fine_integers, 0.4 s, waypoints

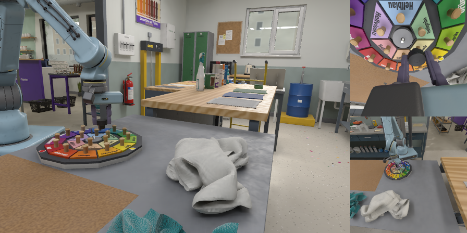R 482 -165 92, 0 0 -100, 92 39 0, 30. Base. Camera 734 -825 268, -2 97 -23, 100 3 3
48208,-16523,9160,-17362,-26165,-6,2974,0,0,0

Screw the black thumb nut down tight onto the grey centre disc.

45611,-16624,7938,-14022,-28105,3,2236,2,8,3
